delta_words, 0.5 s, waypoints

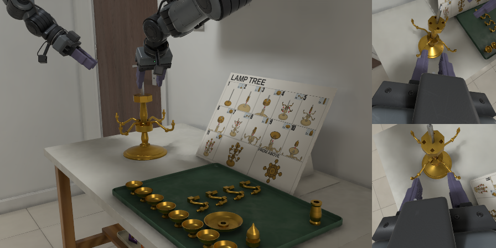R -114 189 1266, -21 79 58, 93 -2 37, 51. L -315 144 1391, 77 64 -6, -8 0 -100, 24. Base. Camera 450, -1 25 97, 100 2 0

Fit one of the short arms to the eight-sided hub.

R right 23 down 24 near 75 tipnear 6 ccw 17 tipright 4 close 18 L right 0 tipaway 0 open 1 B500500500
